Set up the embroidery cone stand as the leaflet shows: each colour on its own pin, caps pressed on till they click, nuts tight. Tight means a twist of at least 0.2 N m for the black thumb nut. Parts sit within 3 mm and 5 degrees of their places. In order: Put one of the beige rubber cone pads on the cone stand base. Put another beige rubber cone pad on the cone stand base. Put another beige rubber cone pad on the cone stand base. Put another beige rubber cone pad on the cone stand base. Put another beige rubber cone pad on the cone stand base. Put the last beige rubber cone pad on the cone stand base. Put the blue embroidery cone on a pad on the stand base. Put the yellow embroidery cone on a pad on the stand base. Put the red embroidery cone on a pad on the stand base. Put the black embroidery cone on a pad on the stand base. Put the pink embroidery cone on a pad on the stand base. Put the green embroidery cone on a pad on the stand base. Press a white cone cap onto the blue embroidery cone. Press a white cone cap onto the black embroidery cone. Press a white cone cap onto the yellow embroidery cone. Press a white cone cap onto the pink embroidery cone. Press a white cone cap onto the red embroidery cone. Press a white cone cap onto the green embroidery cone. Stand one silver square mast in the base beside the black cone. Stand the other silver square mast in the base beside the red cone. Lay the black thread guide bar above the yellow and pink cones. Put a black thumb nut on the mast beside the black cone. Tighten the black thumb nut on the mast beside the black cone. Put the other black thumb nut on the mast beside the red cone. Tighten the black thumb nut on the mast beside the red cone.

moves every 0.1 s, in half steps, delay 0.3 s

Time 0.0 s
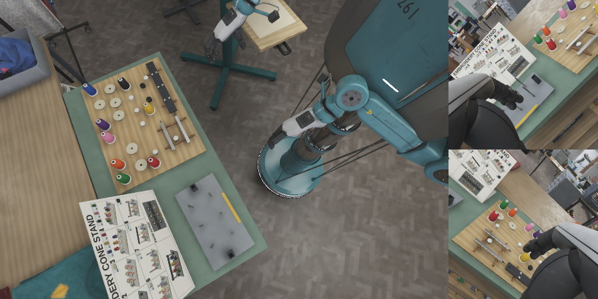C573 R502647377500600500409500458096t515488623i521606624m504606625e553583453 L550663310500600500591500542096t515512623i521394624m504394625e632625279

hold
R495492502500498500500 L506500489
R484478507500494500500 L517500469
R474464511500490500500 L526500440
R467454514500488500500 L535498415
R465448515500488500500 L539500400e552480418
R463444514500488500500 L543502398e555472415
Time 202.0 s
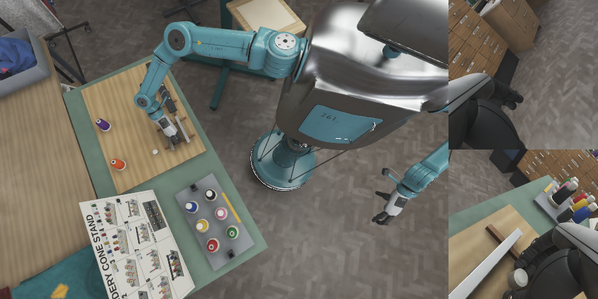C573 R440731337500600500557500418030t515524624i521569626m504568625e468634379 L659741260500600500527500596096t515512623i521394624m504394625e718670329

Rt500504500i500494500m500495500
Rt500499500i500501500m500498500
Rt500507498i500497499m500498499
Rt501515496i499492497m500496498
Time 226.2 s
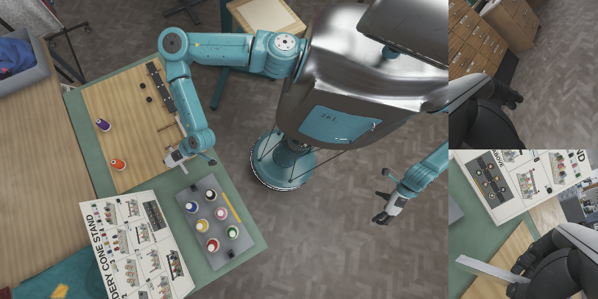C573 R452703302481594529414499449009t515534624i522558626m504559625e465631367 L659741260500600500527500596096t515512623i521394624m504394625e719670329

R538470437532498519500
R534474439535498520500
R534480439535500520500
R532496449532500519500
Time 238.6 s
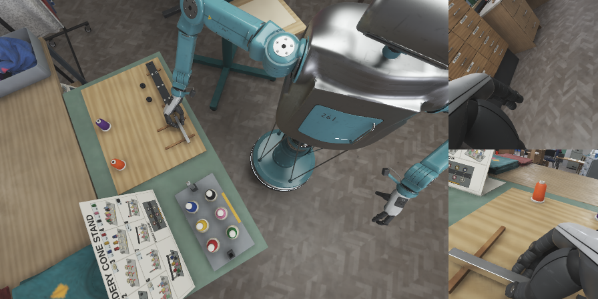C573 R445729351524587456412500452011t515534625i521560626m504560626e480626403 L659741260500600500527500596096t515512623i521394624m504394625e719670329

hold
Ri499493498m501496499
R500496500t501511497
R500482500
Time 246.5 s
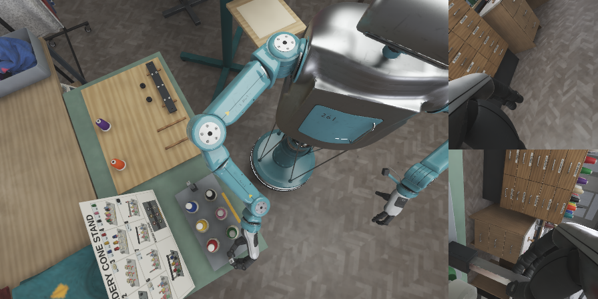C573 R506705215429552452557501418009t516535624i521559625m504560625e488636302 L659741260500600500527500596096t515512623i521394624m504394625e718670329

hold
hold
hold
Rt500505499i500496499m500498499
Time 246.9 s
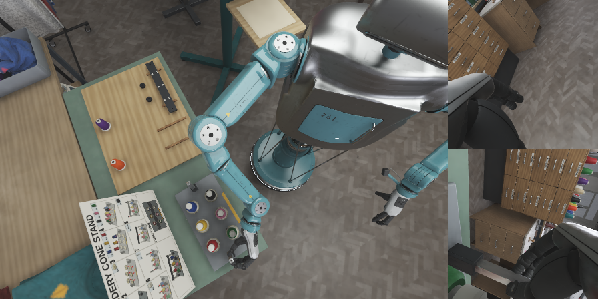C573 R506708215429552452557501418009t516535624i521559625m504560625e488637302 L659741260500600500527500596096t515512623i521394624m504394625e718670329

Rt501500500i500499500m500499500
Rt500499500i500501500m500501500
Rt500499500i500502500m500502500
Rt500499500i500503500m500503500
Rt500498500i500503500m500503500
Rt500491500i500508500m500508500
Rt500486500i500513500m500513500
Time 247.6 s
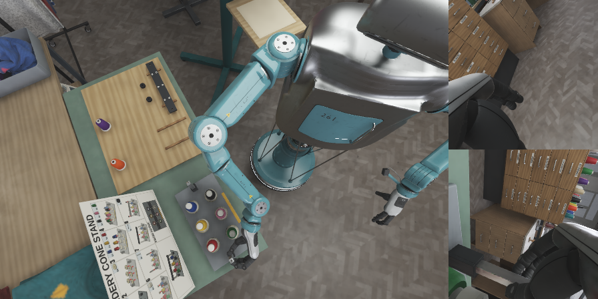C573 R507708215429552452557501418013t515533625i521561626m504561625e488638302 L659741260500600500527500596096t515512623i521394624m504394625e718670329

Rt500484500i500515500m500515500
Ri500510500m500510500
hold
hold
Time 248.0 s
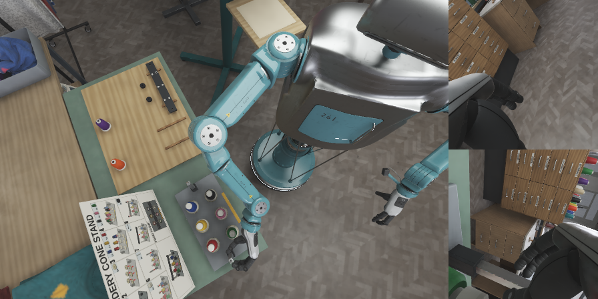C573 R507708215429552452557501418034t515523625i521571626m504571625e488638302 L659741260500600500527500596096t515512623i521394624m504394625e718670329

hold
hold
R504494505e504490494
R516484512e499484498
R525472517e497480499
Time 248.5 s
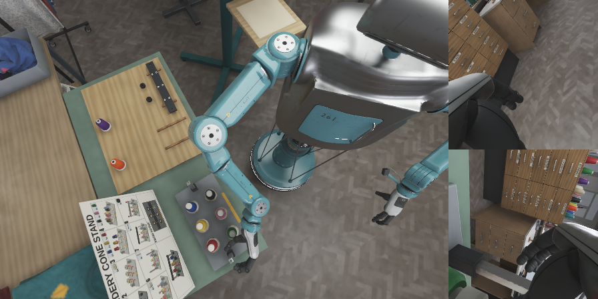C573 R507708215429552452557501418049t515515625i521579626m504579625e488638302 L659741260500600500527500596096t515512623i521394624m504394625e718670329

R527460517500502500500
R516444517499504498500
R498424520499510494500
R475420537498514490500e464450538
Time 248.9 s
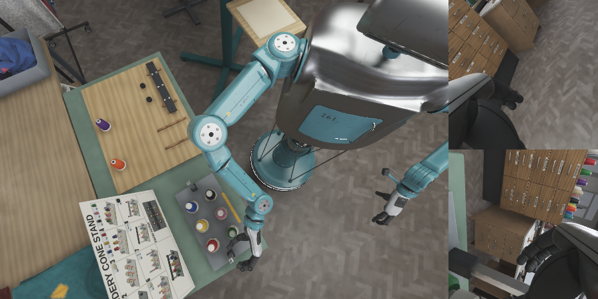C573 R510705217429552452557501418049t515515625i521579626m504579625e488635301 L659741260500600500527500596096t515512623i521394624m504394625e719670329

R455436557497514488500e452458556
R440458572498514490500
R432476580498514490500
R429482583498514490500
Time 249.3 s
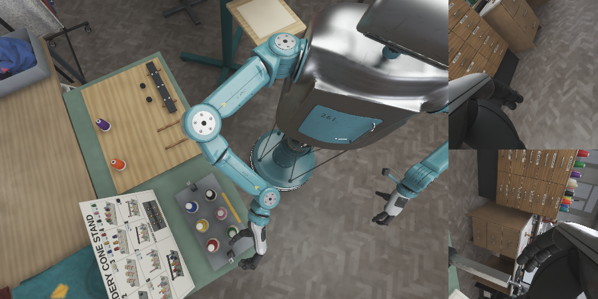C573 R509690222429554456552498414049t515515625i521579626m504579625e484626306 L659741260500600500527500596096t515512623i521394624m504394625e719670329

R427486587499514492500e448512610
R424486586499514492500
R424486586499514492500
R428490586499514492500
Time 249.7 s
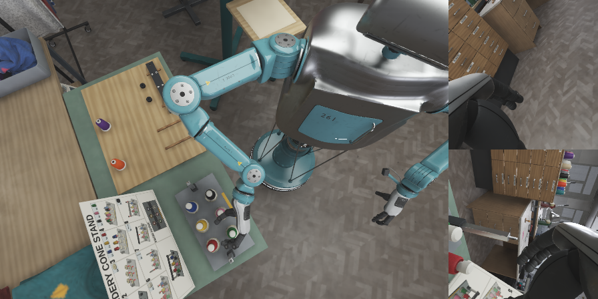C573 R496684239429559462543493410049t515515625i521579626m504579625e472624324 L659741260500600500527500596096t515512623i521394624m504394625e719670329

R435496585498514490500
R437498586496514491500
R437498591497512493500
R437500595499514492500
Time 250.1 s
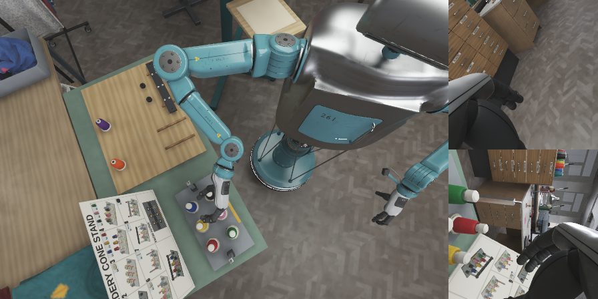C573 R481681258429563468533489406049t515515625i521579626m504579625e464627350 L659741260500600500527500596096t515512623i521394624m504394625e719670329

R440502596498516490500
R441502596496518486500e554524623
R442502597496522482500e562520611
R446504600496526480500e566514596
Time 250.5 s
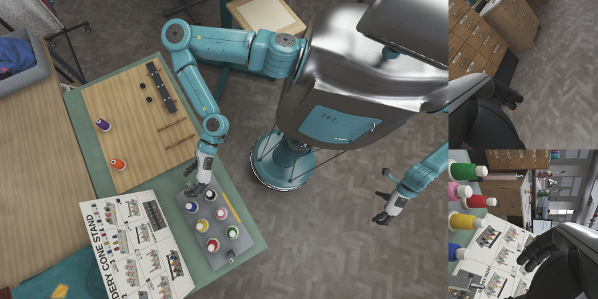C573 R468681277431567473523485404049t515515625i521579626m504579625e467632378 L659741260500600500527500596096t515512623i521394624m504394625e719670329

R448508601496528482500e566504585
R452512600496528482500e567494573
R458516599496526480500e565486563
R462518602496526480500e567484558
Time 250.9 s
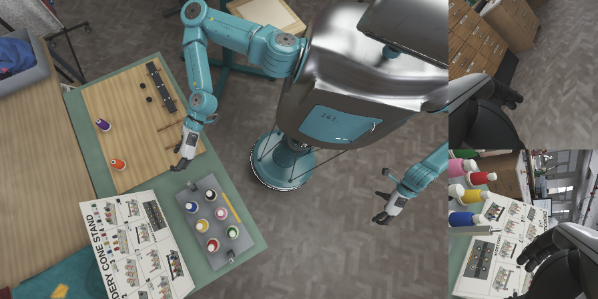C573 R456682299436575481506480402049t515515625i521579626m504579625e480636402 L659741260500600500527500596096t515512623i521394624m504394625e719670329

R460518603495526483500e564476551
R458520604495526483500e554464540
R459522605496526482500e546458530
R460524607496526480500
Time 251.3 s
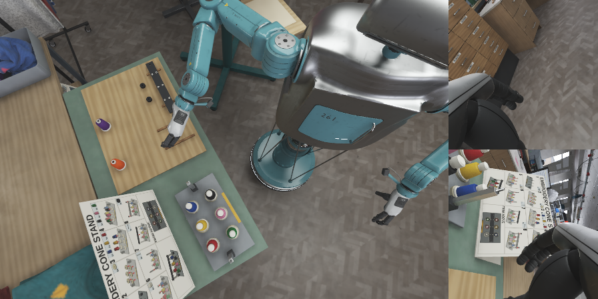C573 R447685320445583490484478404049t515515625i521579626m504579625e494634417 L659741260500600500527500596096t515512623i521394624m504394625e719670329

R461524605496526480500
R460524603496526482500
R457524602496526482500
R457522602496528480500
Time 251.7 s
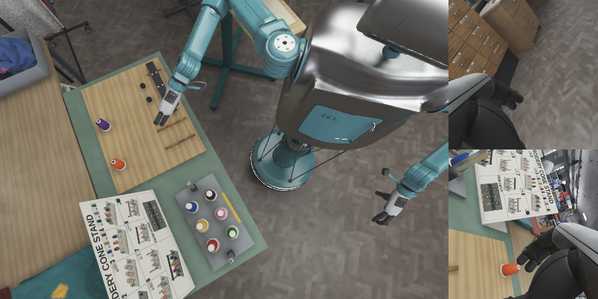C573 R439690343455589496463478410049t515515625i521579626m504579625e505626424 L659741260500600500527500596096t515512623i521394624m504394625e719670329

R458522599496528480500
R460520598496526482500
R459520601496526482500
R460520603496526482500
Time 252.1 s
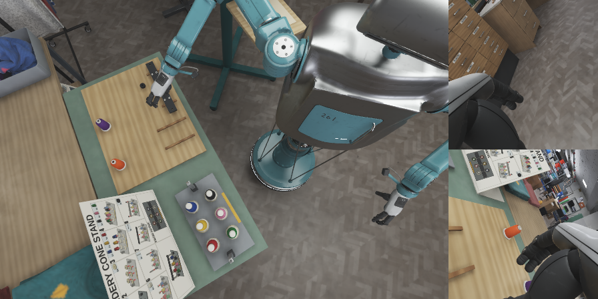C573 R431695365468595501444481419049t515515625i521579626m504579625e504612421 L659741260500600500527500596096t515512623i521394624m504394625e719670329

R460524603496526482500
R462536593496528480500
R469558575495530478500
R478568549496526482500
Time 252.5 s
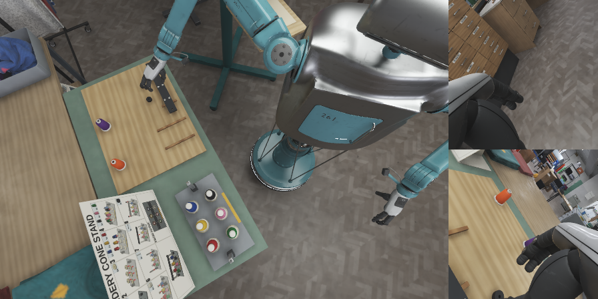C573 R423700387482598502427488432049t515515625i521579626m504579625e493600409 L659741260500600500527500596096t515512623i521394624m504394625e719670329

R488560523497518488500
R496540506499512494500
R500518500
hold
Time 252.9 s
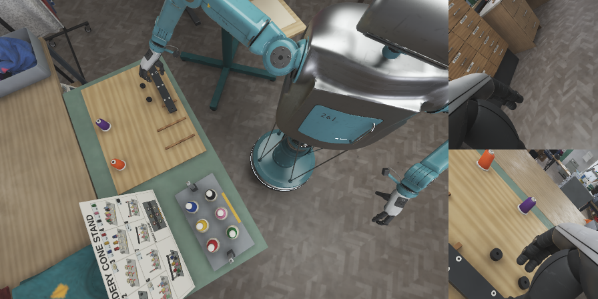C573 R417710403497600500414497448049t515515625i521579626m504579625e480609399 L659741260500600500527500596096t515512623i521394624m504394625e719670329

R502502499
hold
hold
Ri500502500
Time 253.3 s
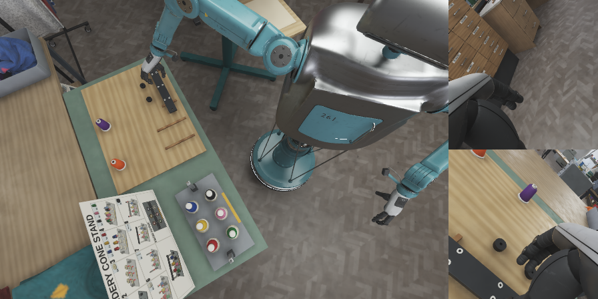C573 R417715404500600500412500453049t515515625i521579626m504579625e478613398 L659741260500600500527500596096t515512623i521394624m504394625e719670329

Rt500494500i499508501m500491497
Rt500484501i497518501m501474480
Rt500477499i495521499m502467461
Rt500479498i495518497m502476456
hold
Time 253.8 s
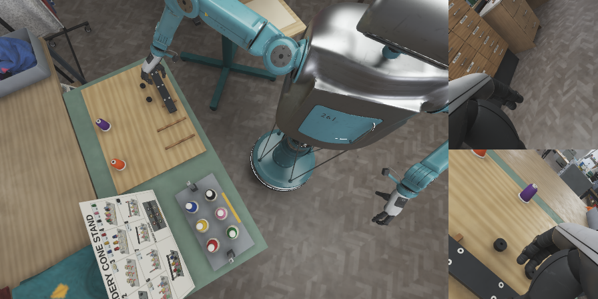C573 R417716403500600500412500453051t515513625i521581626m504577625e478613398 L659741260500600500527500596096t515512623i521394624m504394625e719670329

hold
Rm500500495
Rm500500498
Rt500505501i500495501
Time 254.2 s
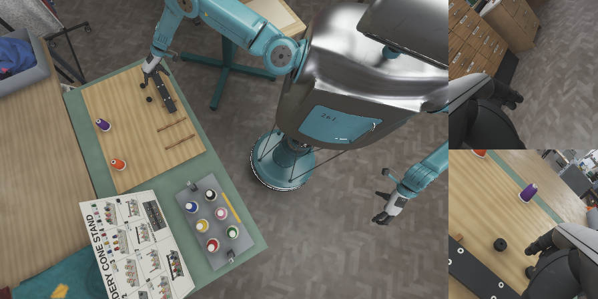C573 R417716403500600500412500453070t515489624i516604624m506544579e478613398 L659741260500600500527500596096t515512623i521394624m504394625e719670329

Rt500511501i500489501
Rt500515501i500487501
Rt500513497i500491499
Rt500511491i500491490
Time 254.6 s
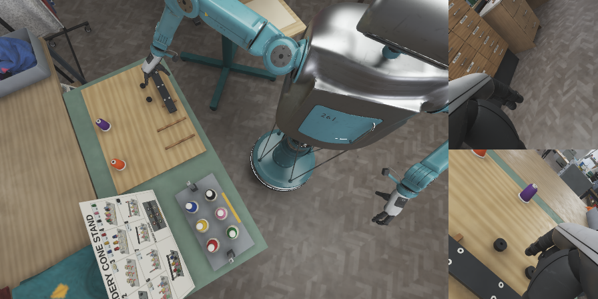C573 R417716403500600500412500453067t515490624i515601625m506544574e478613398 L659741260500600500527500596096t515512623i521394624m504394625e719670329

Rt500512484i500489484
Rt501509494i500494496m500500499
Rt500505499i500496499m500500497
Rt500501495i500498494m499500500
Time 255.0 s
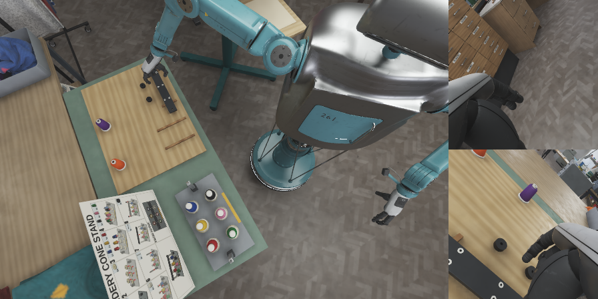C573 R417716403500600500412500453041t515508619i515585621m506544574e478613398 L659741260500600500527500596096t515512623i521394624m504394625e719670329

Rt499500497i500499497m500500501
Rt499503497i500499499m500500499
Rt500499498i500501497m500500501
Rt500499500i500499498
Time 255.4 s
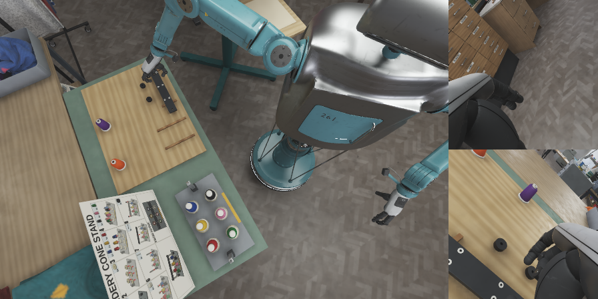C573 R417716403500600500412500453031t516515614i515579615m506544573e478613398 L659741260500600500527500596096t515512623i521394624m504394625e719670329

Rt500501500i500498498m500500499
Rt500500498i500500498m500500501
Rt500501500i500499499m501500500
Rt500503500i500497499m500500498
Rt500499499i500501499m500500501
R500508500m500500501
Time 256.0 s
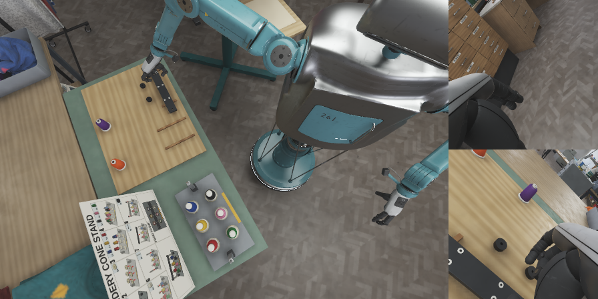C573 R417716403500600500412500453030t515516609i516577609m506543574e478613398 L659741260500600500527500596096t515512623i521394624m504394625e719670329

R499522498
R499530498
R499528498
R500524500
R500524500
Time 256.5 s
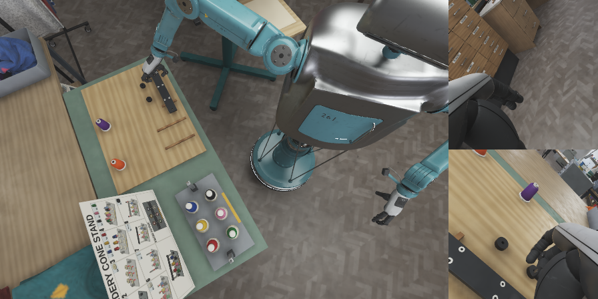C573 R417718403500600500412500453030t515515608i516578608m506543574e478615398 L659741260500600500527500596096t515512623i521394624m504394625e719670329

R500520496499498498500e505520511
R500520496e529528546
R501526502e548546569
R500534504e551560561
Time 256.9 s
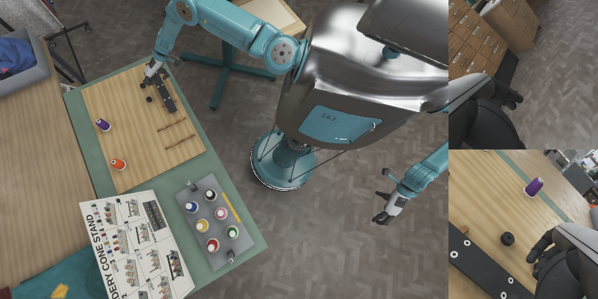C573 R417723403500600500412500453031t515515608i516579608m506543574e477620397 L659741260500600500527500596096t515512623i521394624m504394625e719670329

R499534503e542558541
R500528500e531548526
R500520500503500501500e517534514
R501512502e507518506
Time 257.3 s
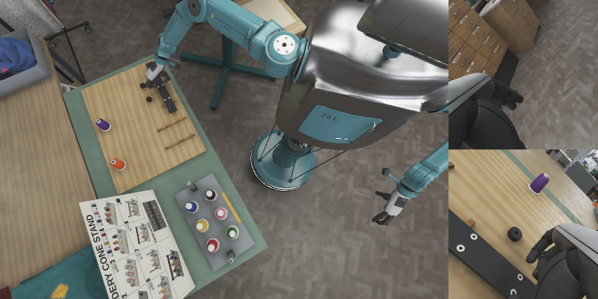C573 R417729403500600499412500452031t515515608i516579608m506543574e484629408 L659741260500600500527500596096t515512623i521394624m504394625e719670329

R500504500500500500500
hold
hold
R500502500t501503499i501496499
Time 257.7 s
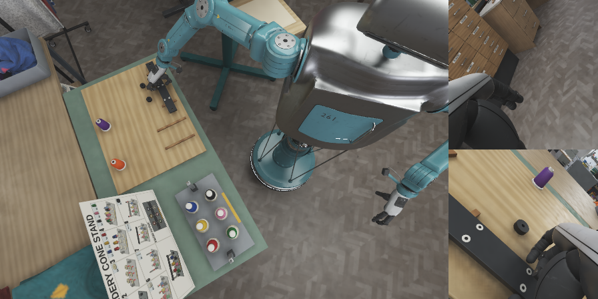C573 R417733403500600500412500453031t515515608i516579608m506543574e489637412 L659741260500600500527500596096t515512623i521394624m504394625e719670329

R500506500t501504498
Rt501504499i500496500
Rt501505499i500495500
Ri501495500
Ri501495500
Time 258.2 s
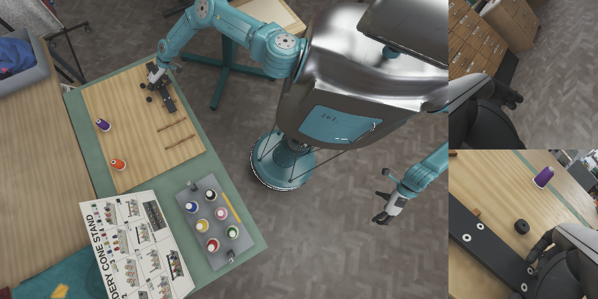C573 R417734403500600500412500453027t516517607i516576608m506543574e489637412 L659741260500600500527500596096t515512623i521394624m504394625e719670329

Rt500499500i500499499
Rt500502499i500496498m500500498
Rt500506499i501494497m500500497
Rm500500497
Rt500507498i501492498m500500497
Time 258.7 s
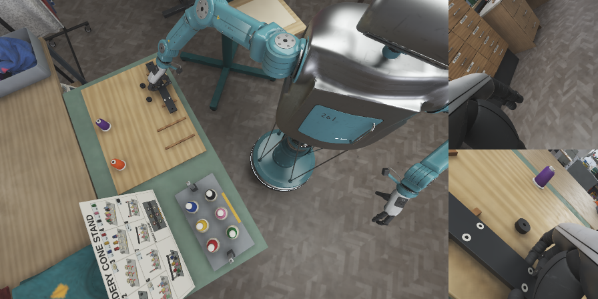C573 R417734403500600500412500453023t517520606i517572607m506544574e489638412 L659741260500600500527500596096t515512623i521394624m504394625e719670329

Rm500500497
Rm500500497
Rm500500497
R500496500
R500484500m500500497
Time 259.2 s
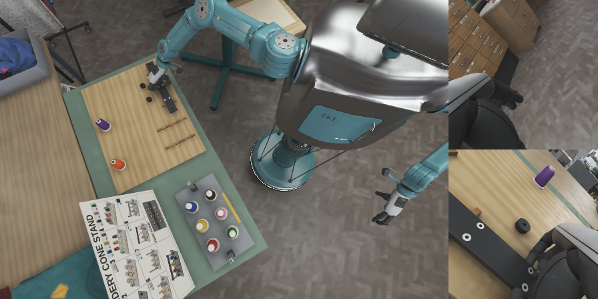C573 R417734403500600500412500453021t516521606i517571607m506544570e489638412 L659741260500600500527500596096t515512623i521394624m504394625e719670329

R500472500
R502464499m500500497
R503456497
R507438482
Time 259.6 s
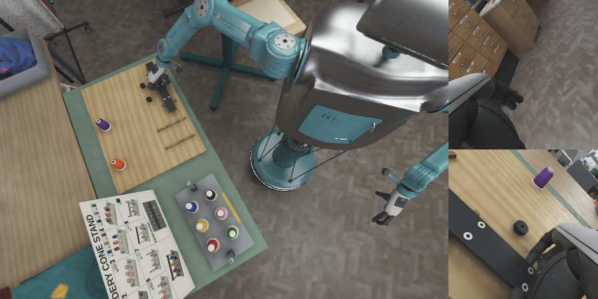C573 R417732403500600500412500453021t516522606i517571608m506544566e489636412 L659741260500600500527500596096t515512623i521394624m504394625e719670329

R516426462m500501498
R532436434
R542456412500498500500
R547468403
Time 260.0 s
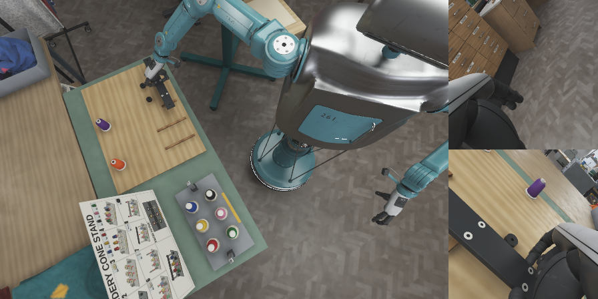C573 R418723402500600500412500453021t516522606i517571608m507544564e490626413 L659741260500600500527500596096t515512623i521394624m504394625e719670329

R549470402
R551470401
R550470400499498498500
R550468400e484452459
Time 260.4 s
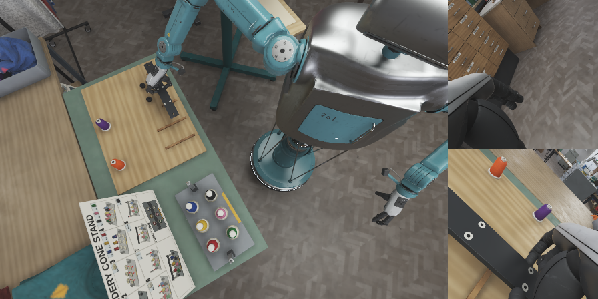C573 R427712382500600501412500452021t516522606i517571608m507545562e491611412 L659741260500600500527500596096t515512623i521394624m504394625e719670329

R549468398e481458456
R546470397498498501500e480466454
R545470399
R546470401
